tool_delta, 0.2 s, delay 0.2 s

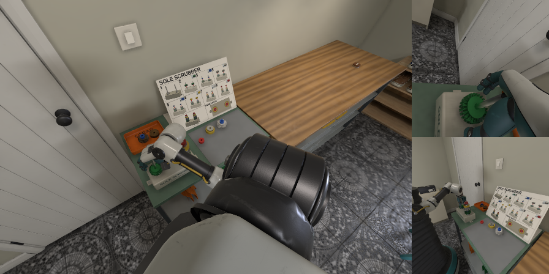R -215 655 345, 0 100 0, -100 0 -1, 71, tips 15 4 124, 24 89 126, 6 90 126, -10 40 66, -21 40 59. Base. Head -57 52. Camera 750, 0 79 61, 100 0 0

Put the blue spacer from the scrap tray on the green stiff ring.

R500500423500500500499t500502500i500500500m500500500r500500500l500499501 B500500500 E501500
